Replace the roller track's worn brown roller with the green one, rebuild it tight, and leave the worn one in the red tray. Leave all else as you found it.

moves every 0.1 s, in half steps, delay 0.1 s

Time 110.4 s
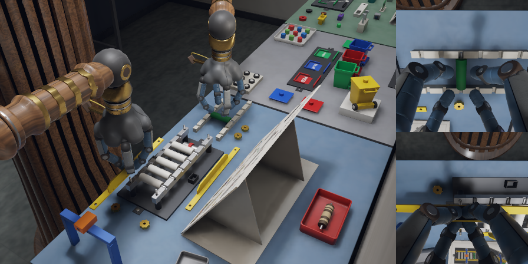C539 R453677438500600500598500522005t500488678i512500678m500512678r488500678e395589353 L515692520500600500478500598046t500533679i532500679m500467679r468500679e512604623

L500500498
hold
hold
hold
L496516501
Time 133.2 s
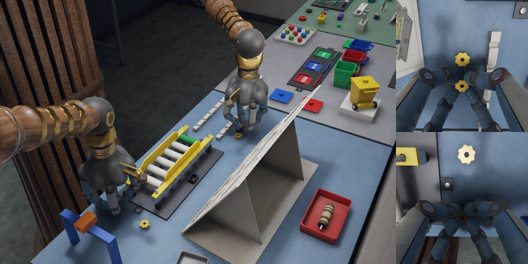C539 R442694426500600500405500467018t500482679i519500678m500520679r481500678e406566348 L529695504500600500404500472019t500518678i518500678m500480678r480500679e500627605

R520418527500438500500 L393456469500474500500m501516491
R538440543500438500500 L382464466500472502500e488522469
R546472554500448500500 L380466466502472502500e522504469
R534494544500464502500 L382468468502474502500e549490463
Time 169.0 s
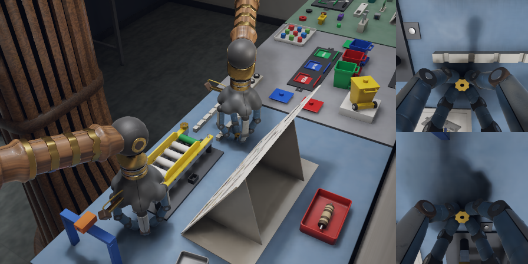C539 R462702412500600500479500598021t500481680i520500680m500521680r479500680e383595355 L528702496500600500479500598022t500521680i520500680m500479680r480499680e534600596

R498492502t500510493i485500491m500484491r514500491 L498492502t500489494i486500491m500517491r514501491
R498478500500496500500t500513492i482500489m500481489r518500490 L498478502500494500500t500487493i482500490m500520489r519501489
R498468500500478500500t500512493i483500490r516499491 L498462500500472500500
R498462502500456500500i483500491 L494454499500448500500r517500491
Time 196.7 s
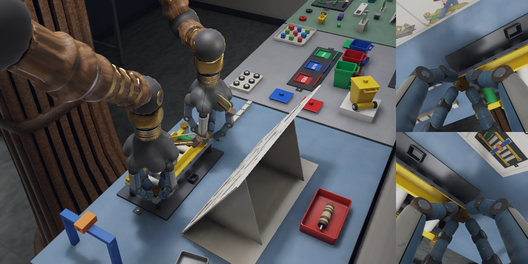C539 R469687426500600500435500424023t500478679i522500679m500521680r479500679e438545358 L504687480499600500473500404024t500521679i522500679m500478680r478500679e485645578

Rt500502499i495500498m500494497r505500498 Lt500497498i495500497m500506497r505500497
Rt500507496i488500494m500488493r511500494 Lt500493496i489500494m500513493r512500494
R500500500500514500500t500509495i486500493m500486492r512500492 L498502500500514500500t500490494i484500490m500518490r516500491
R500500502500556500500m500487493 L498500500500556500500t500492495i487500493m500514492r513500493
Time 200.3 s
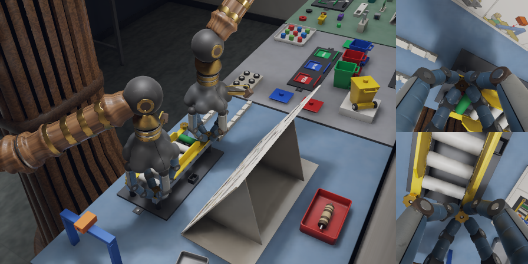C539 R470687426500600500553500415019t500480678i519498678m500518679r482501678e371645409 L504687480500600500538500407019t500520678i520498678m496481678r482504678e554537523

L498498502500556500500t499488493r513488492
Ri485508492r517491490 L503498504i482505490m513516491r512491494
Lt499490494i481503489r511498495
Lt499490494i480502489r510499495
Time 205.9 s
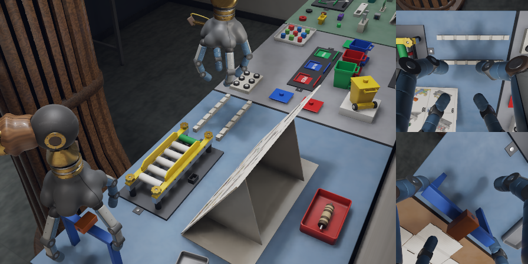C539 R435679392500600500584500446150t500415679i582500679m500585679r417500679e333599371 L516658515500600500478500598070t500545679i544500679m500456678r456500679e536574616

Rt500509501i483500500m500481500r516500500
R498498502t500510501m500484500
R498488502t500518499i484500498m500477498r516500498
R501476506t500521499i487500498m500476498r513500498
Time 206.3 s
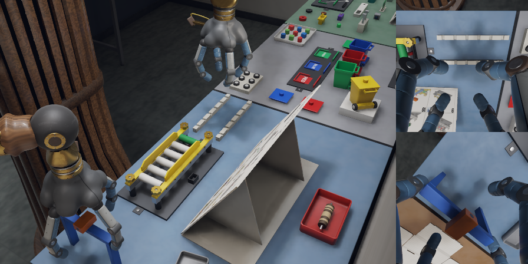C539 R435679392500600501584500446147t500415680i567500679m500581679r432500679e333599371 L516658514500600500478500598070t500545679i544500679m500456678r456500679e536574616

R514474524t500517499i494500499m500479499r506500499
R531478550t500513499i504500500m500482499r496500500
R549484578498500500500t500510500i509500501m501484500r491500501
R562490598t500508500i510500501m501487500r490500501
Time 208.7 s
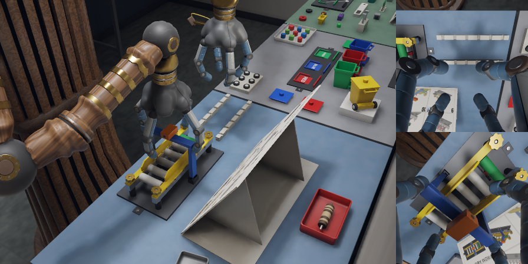C539 R478672459500600500584500446147t500416679i573500679m500583679r426500679e406629388 L516658514500600500478500598070t500545679i544500679m500456678r456500679e536574615

Rt500509500i496500500m500487500r503500500
Rt500508500i498500500
R498500500t500507500i501500500m499489500r499500500
R498506498t500506500m500490500e505490489
R498510498i503500500m500491500r497500500e507482481
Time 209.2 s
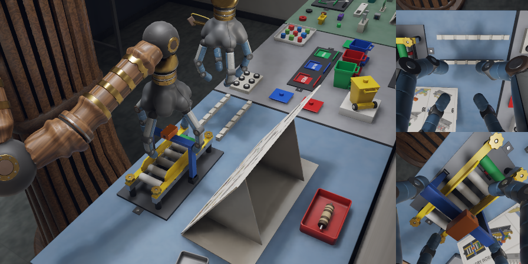C539 R478673459500600500584500447147t500416678i571500679m499583678r427500679e407628388 L516658514500600500478500598070t500545679i544500679m500456678r456500679e536574615

R498510498e509482480
R496508501502502500500e508488485
Re505492491
Rt500508500i498500500m500488500r502500500
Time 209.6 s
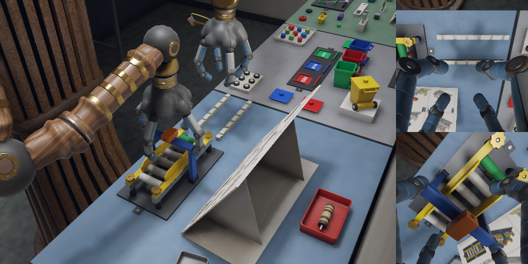C539 R478675459500600500584500446147t500416678i573500679m500583678r426500679e408626384 L516658514500600500478500598070t500545679i544500679m500456678r456500679e536574615

Ri497500500m500487500r503500500
hold
Rm500488500
Rt500507500i501500500m500490500r499500500
R498508500t500506500i502500500r498500500e503494495
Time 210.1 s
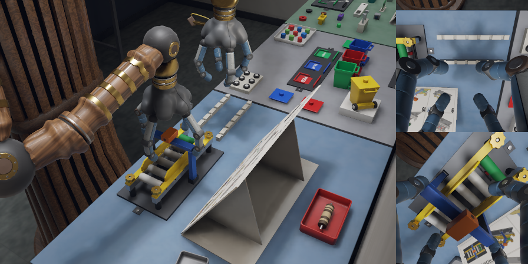C539 R478675459500600500584500446147t500416678i571500679m500583678r428500679e408625384 L516658514500600500478500598070t500545679i544500679m500456678r456500679e536574615

R498520500498498500500i503500500m500491500r497500500e507488489
R496516499e507490491
Rt500505500m500493500e503496493
Rt500502500i499500500m500497500r501500500e505492491
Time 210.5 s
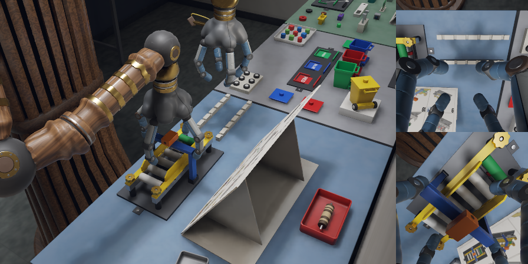C539 R478678459499600499584500447148t500416678i573500679m500584678r426500679e409624383 L516658514500600500478500598070t500545679i544500679m500456678r456500679e536574615

R498500500t500499500i499500500m500500501r501500500e508486489
Rt500499500i501500500m500501500r499500500e507490491
Rt500498500i502500500m500501500r498500500
Rt500497500i503500500m500502500r497500500
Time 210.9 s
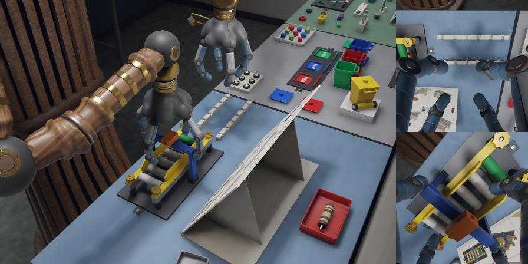C539 R478678459499600499585500447151t500415678i573500679m500585678r425500679e411622381 L516658514500600500478500598070t500545679i544500679m500456678r456500679e536574615

Rt500495500i506500500m500505500r494500500
Rt500492500i516500500m500509500r485500500
Rt500489500i520500500m500513500r481500500
Rt500493501i516500500m500509500
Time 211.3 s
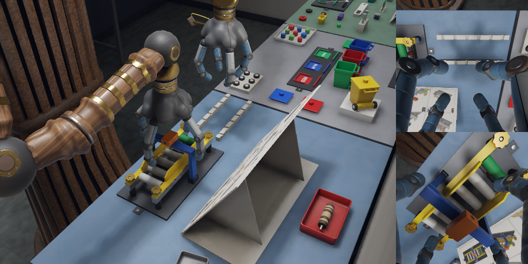C539 R478678459500600499585500447173t500404678i591500679m500596679r409500679e411622381 L516658514500600500478500598070t500545679i544500679m500456678r456500679e536574615

Rt500498501m500503501
Rm500498501
Rm500497500
hold
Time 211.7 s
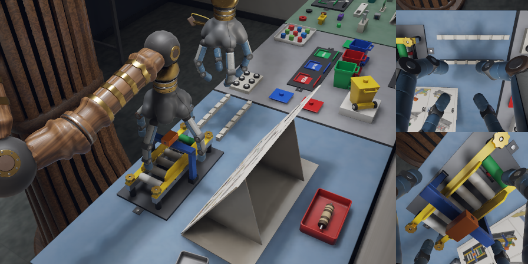C539 R478678459500600499585500447172t500404679i595500679m500596679r405500679e411622381 L516658514500600500478500598070t500545679i544500679m500456678r456500679e536574615

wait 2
R498496498
R498478498e523472479
R496456501e545442459
R498444500e551432458
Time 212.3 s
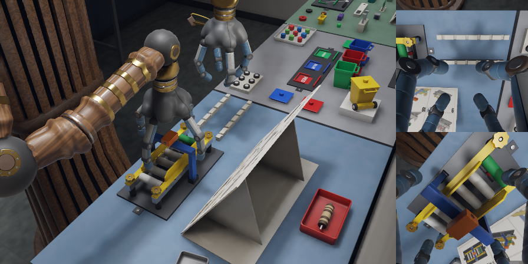C539 R478673459500600499584500446172t500404679i595500679m500595679r405500679e416616377 L516658514500600500478500598070t500545679i544500679m500456678r456500679e536574615

R497444496e543436464
R485456480502490500500e513446462
R472470458502478500500e475454453
R456478430500464500500e441444438
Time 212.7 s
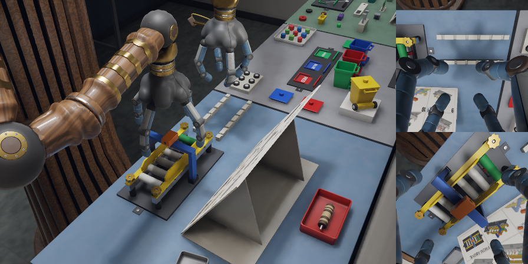C539 R476664456500600499587499451172t500404679i595500679m500595679r405500679e418603368 L517658514500600500478500598070t500545679i544500679m500456678r456500679e536574615

R444482407500452502500e417428427
R439484396500448502500e401414425
R438486394500448502500e393408432
R439486398500448502500e391406445
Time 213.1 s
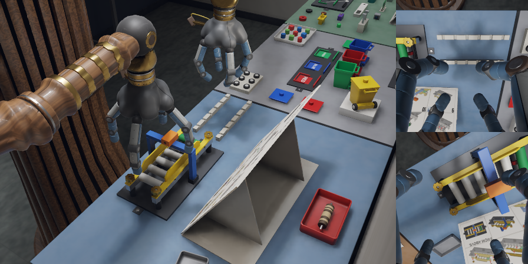C539 R464660435501600500599499486172t500404679i595500679m500595679r404500679e397585352 L516658514500600500478500598070t500545679i544500679m500456678r456500679e536574616

R442488405500452502500
R457490427500464502500e412448478
R471494456500476502500e442476492
R487496480500488500500
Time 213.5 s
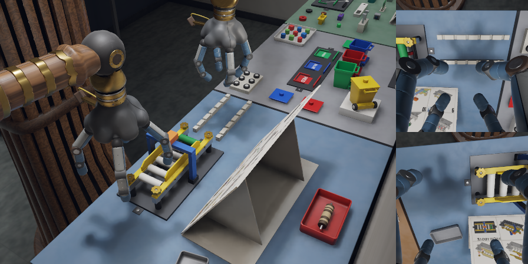C539 R453658416500600501598500520172t500404679i595500679m500595679r404500679e377572346 L516658514500600500478500598070t500545679i544500679m500456678r456500679e536574616

hold
hold
hold
R498498500
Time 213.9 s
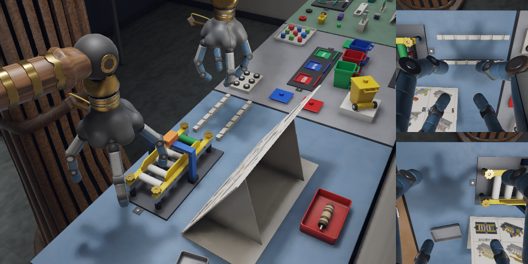C539 R453658415500600500598500522172t500404679i595500679m500595679r404500679e376572346 L516658514500600500478500598070t500545679i544500679m500456678r456500679e536574615

hold
hold
hold
hold
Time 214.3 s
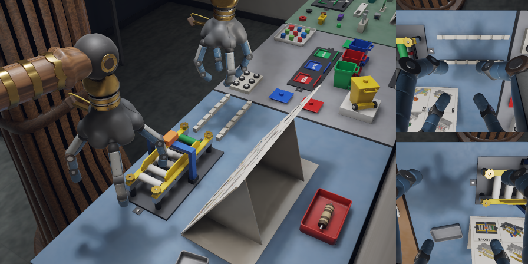C539 R453658415500600500598500521172t500404679i595500679m500595679r404500679e376572346 L516658514500600500478500598070t500545679i544500679m500456678r456500679e536574615

hold
hold
hold
hold
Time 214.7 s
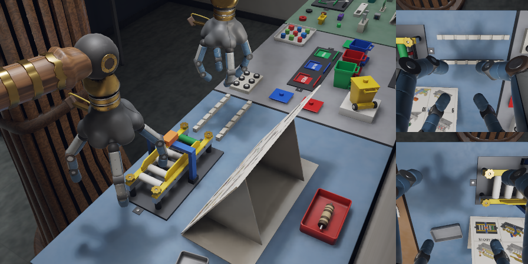C539 R453658415500600500598500521172t500404679i595500679m500595679r404500679e376572346 L516658514500600500478500598070t500545679i544500679m500456678r456500679e536574615

done
